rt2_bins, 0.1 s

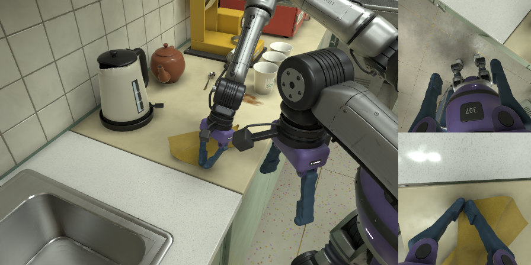R 473 -347 16, 33 11 -94, 46 -89 5, 1. L 443 -40 224, 0 0 -100, 0 -100 0, 100. Camera 687 244 623, -25 -74 -62, -95 31 0

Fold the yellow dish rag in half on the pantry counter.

0 128 128 128 128 128 128 255 128 128 128 128 128 128 0
